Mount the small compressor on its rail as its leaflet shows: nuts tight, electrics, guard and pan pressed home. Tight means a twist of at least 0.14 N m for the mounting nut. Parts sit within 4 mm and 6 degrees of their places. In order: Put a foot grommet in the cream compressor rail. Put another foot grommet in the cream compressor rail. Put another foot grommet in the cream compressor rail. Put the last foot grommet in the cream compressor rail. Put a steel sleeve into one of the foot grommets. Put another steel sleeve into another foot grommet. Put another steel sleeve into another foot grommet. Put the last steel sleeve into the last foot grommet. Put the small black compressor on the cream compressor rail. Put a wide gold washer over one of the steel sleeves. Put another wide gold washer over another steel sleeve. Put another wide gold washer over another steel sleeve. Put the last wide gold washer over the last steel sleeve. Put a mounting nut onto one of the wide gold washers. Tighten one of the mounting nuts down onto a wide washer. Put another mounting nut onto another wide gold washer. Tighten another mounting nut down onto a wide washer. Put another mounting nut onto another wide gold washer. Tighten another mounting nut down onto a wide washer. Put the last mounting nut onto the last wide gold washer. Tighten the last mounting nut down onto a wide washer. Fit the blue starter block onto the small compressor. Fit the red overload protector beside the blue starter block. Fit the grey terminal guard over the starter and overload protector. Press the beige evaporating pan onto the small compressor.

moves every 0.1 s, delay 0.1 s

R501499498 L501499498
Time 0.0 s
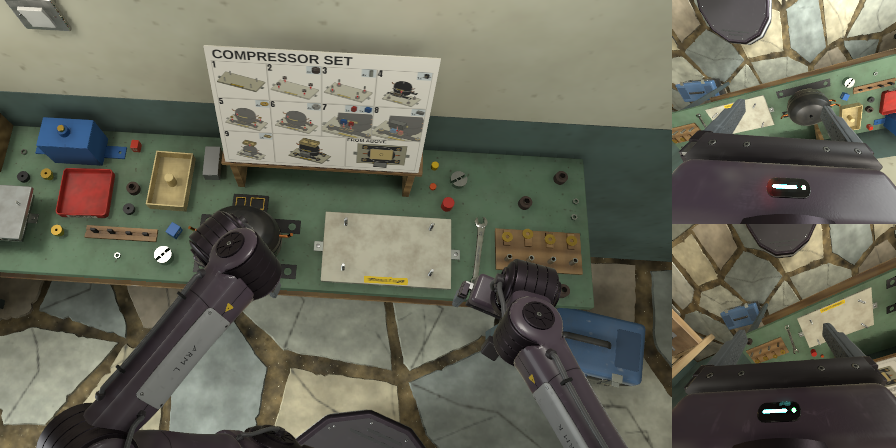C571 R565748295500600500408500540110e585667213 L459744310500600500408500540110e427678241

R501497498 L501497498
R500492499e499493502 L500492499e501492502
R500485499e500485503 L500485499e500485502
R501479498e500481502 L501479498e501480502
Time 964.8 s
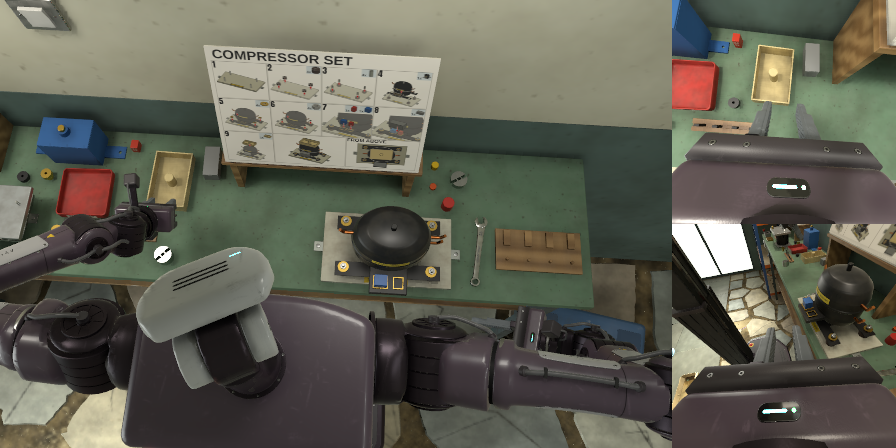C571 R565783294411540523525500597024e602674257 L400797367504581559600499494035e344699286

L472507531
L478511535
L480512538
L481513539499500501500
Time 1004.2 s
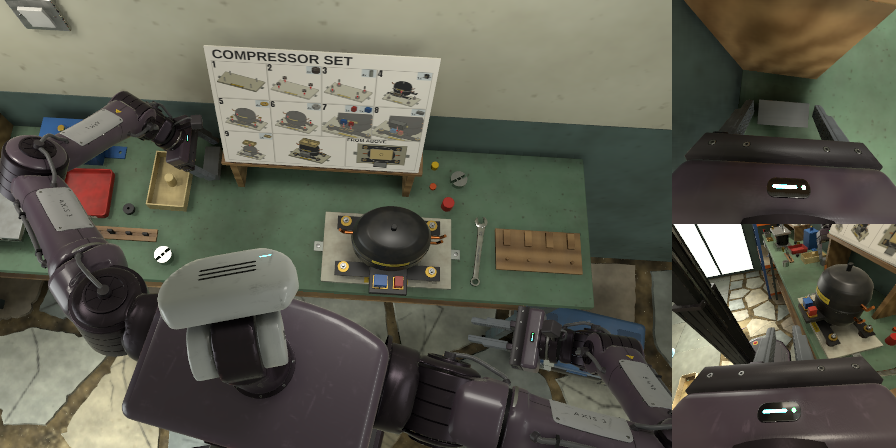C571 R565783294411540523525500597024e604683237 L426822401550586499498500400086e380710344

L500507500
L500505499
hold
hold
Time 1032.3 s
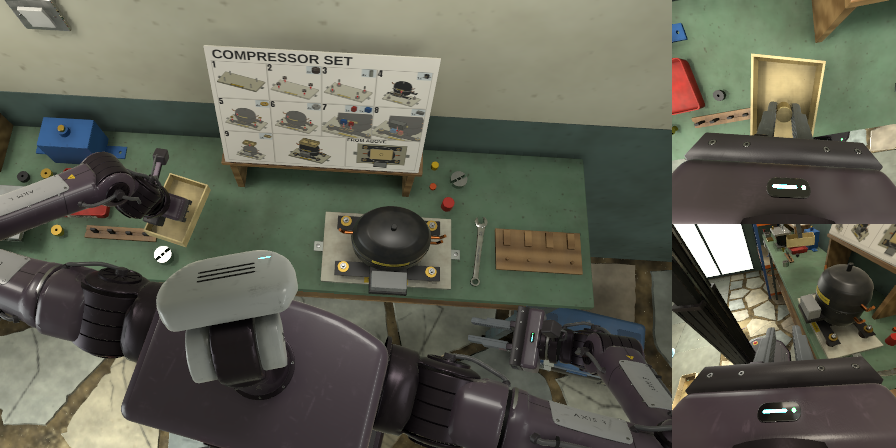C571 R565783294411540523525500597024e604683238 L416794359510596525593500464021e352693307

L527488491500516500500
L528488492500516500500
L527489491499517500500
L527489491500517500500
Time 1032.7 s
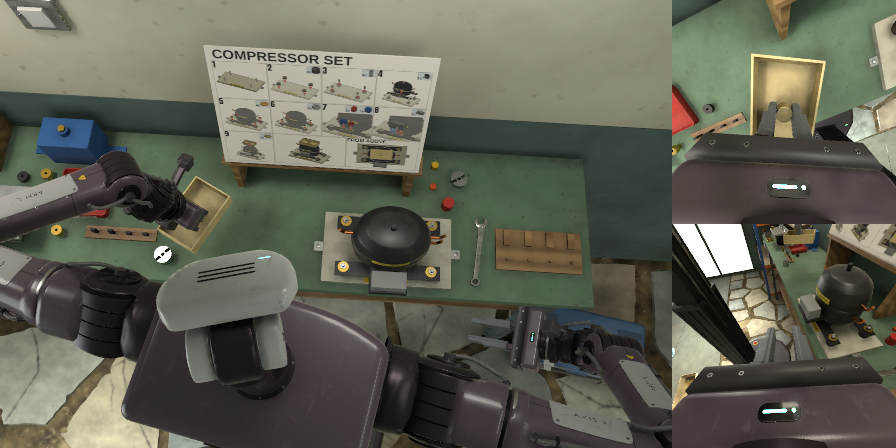C571 R565783294411540523525500597024e604683238 L428788356515596522582500442021e353699311

L526489491500516500500
L527488491500516500500
L527489491500516500500
L527489492500516500500e516519522
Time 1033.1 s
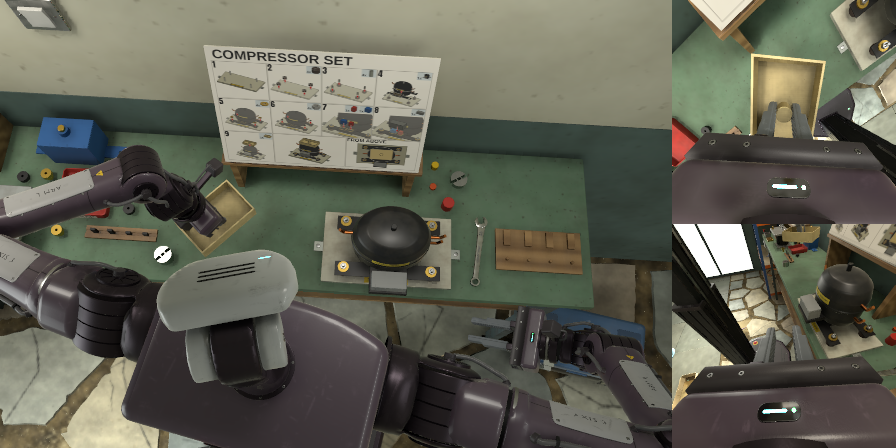C571 R565783294411540523525500597024e604683238 L439784352520597517567500425021e356706316

L528488491500516500500e518514525
L527489491500517500500e519509526
L527490491500517500500e520505527
L528490492500515500500e523501529
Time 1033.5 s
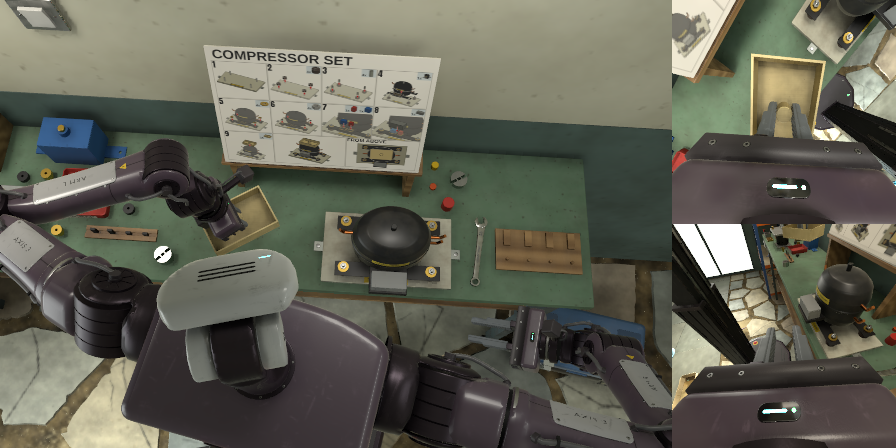C571 R565783294411540523525500597024e604683238 L453779348524597511542500409021e366713330

L529491493500514500500e526498530
L531493496500512500500e529496531
L535495498500510500500e533494531
L537497500500509500500e537491530
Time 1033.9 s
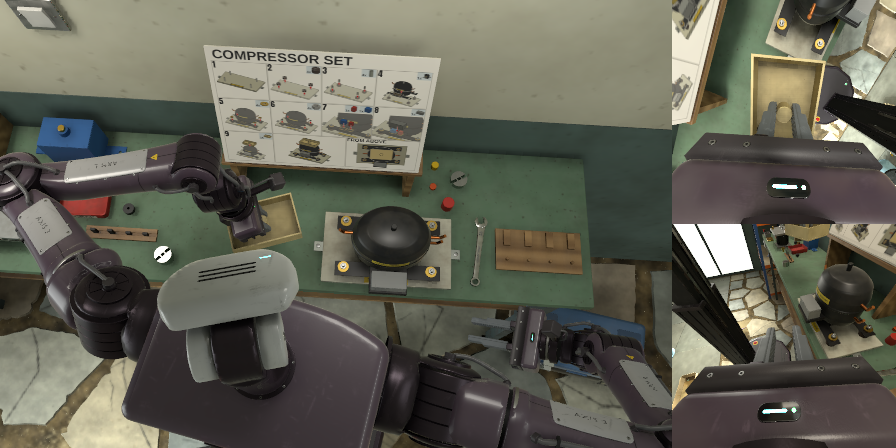C571 R565783294411540523525500597024e604683238 L467775346525597506523500403021e380711344

L538498501500508499500e538488527
L539498501500508499500e539485525
L539497500500508500500e541481523
L538498500500508500500e541479518
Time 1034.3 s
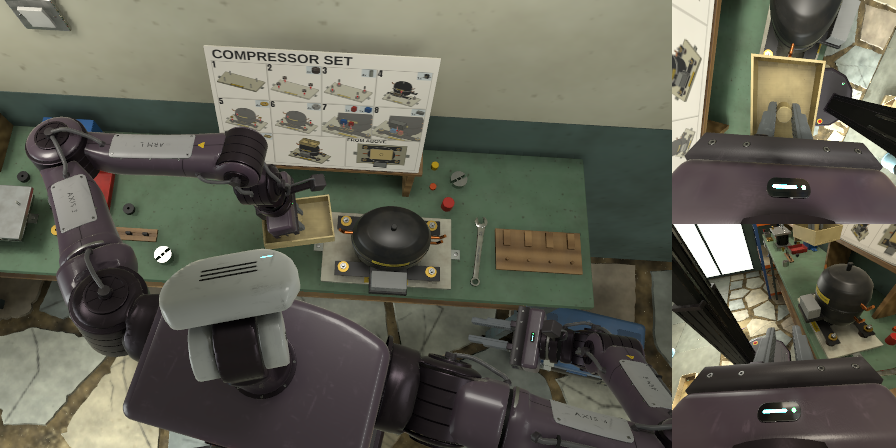C571 R565783294411540523525500597024e604683237 L485775347525597503510500400021e398705355

L537498501500507500500e539478514
L534498501500507499500e536481510
L530498501500507499500e532490506
L520498501
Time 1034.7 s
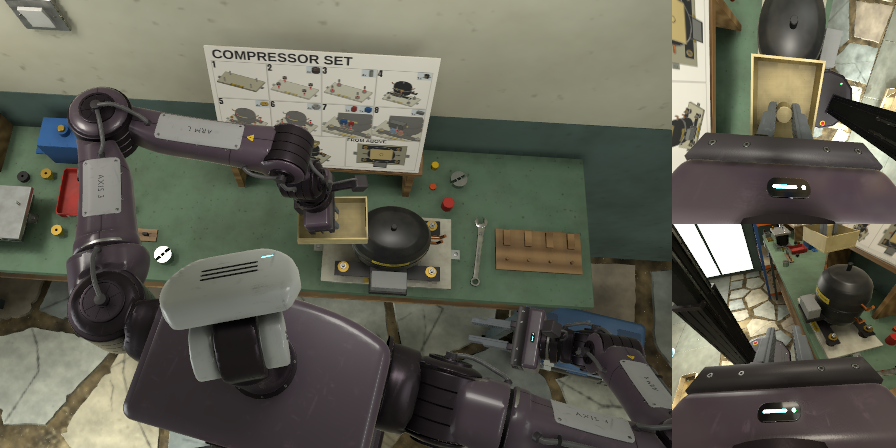C571 R565783294411540523525500597024e604683237 L500775348525597500500500400021e411698359

L510499500501502500500
L504500499
L504498500500501499500
hold
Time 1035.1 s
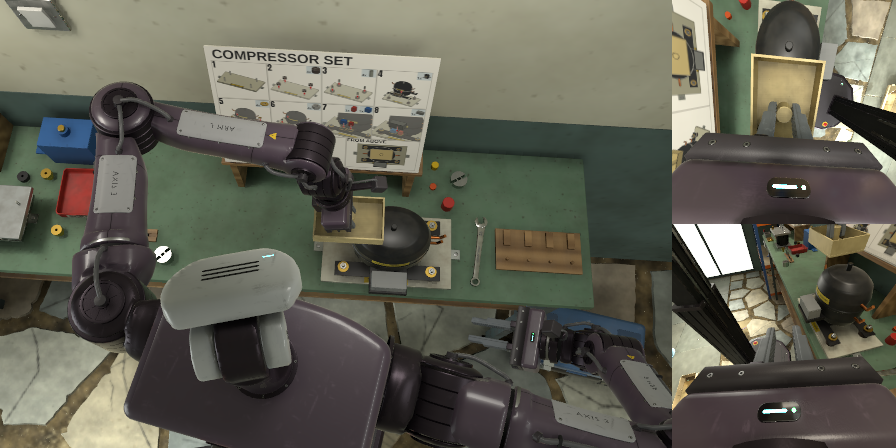C571 R565783294411540523525500597024e604683237 L507774348525597499495501400021e418697360

hold
hold
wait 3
L497499499
hold
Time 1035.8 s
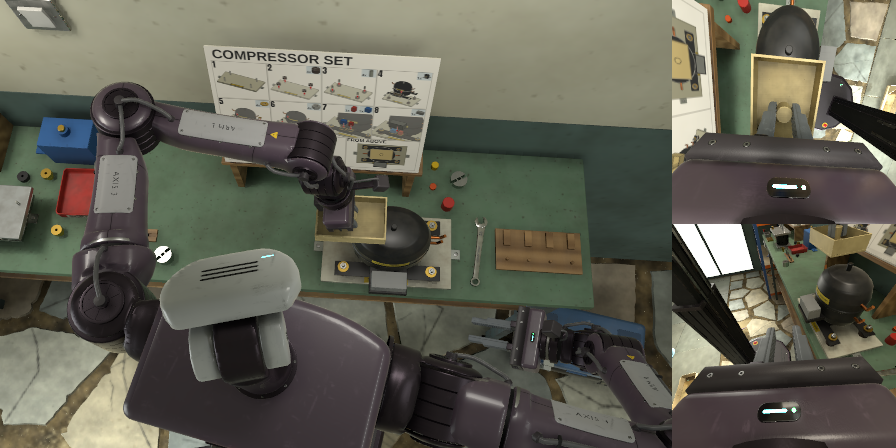C571 R565783294411540523525500597024e604683237 L508774348526597499495500400021e418697360

hold
hold
L502500499
L505500498
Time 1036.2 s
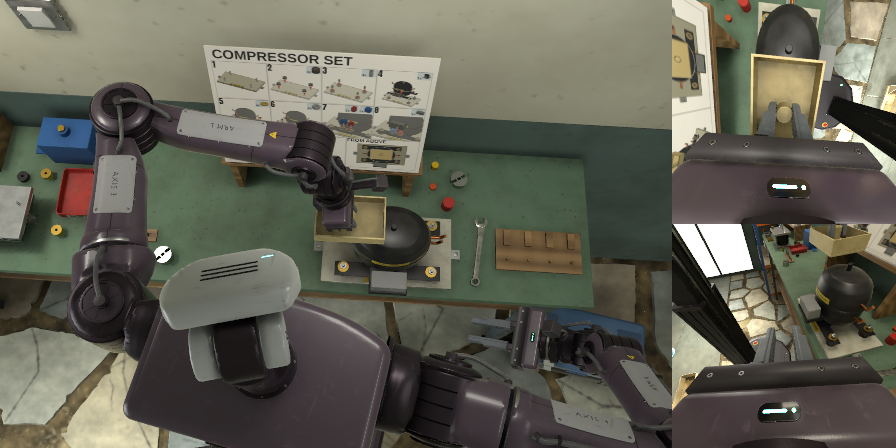C571 R565783294411540523525500597024e604683237 L507774348526597499495500400021e418697360

L509500498
L512499498
L515499498
L517499498
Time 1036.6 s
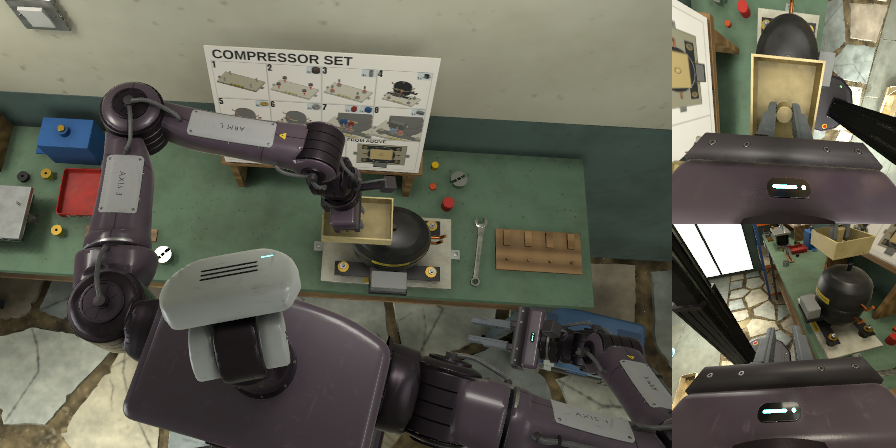C571 R565783294411540523525500597024e604683237 L512775348525597499495500400021e424697361

L518499498
L519499498
L519500497
L518500497
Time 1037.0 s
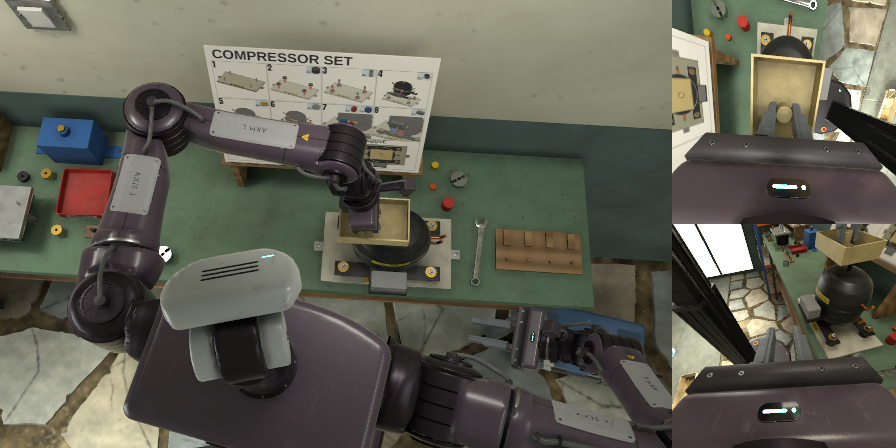C571 R565783294411540523525500597024e604683237 L522775347525597499495500400021e433697360

L515501498
L511502498
L508502498
L505501499
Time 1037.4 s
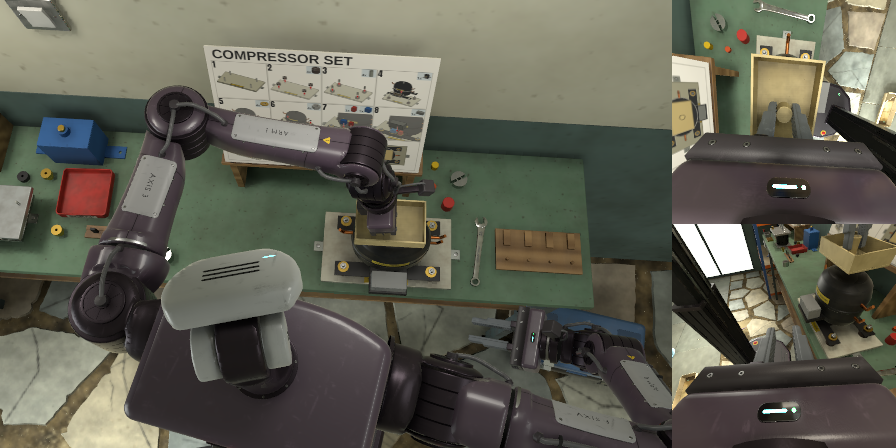C571 R565783294411540523525500597024e604682237 L528776346525597499495500400021e439698359

L502500499
hold
hold
L500499500
L500500500
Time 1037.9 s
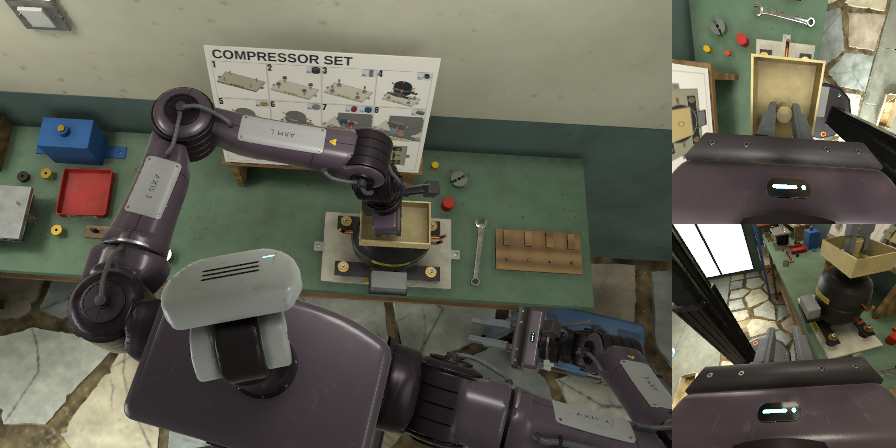C571 R565783294411540523525500597024e604682237 L530776346526597499495500400021e440698359

L500500500
L500500500
L499500499
hold
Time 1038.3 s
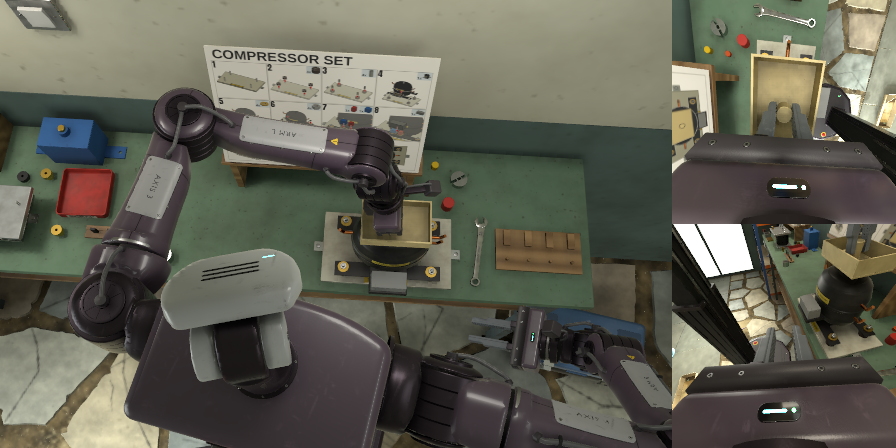C571 R565783294411540523525500597024e604682237 L530776347526597499495500400021e440698359

L499500499
hold
hold
hold
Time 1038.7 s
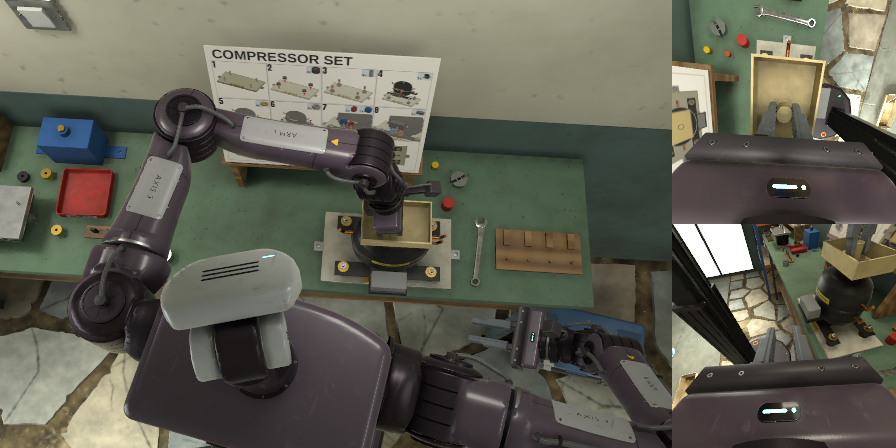C571 R565783294411540523525500597024e604682237 L531777347526597499495500400021e441698358

L498499499
L497499499
L497500499
hold
L499501499
L499501499
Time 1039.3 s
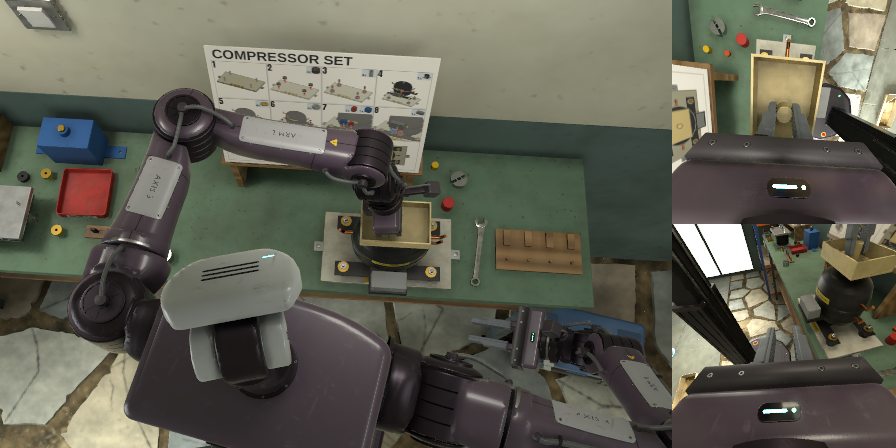C571 R565783294411540523525500597024e604682237 L530777347526597499495500400021e440699359

L499501499
L499501499
L498501499
L498501499
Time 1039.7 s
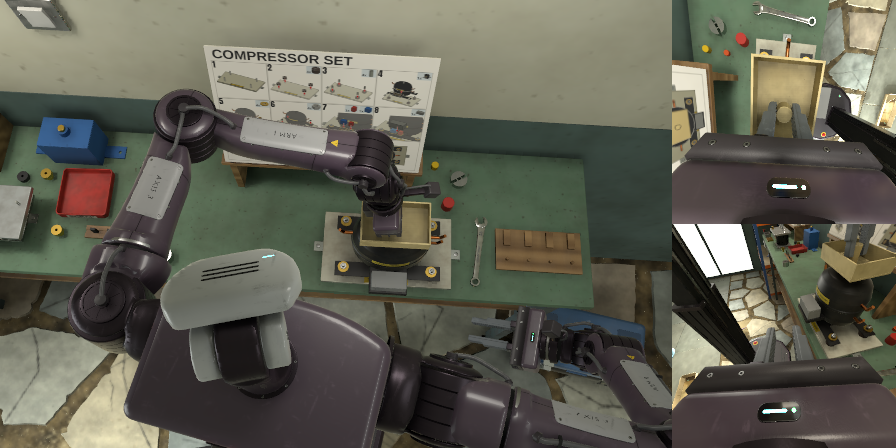C571 R565783294411540523525500597024e604682237 L530778347525597499495500400021e440699358

hold
hold
hold
L499500499
hold
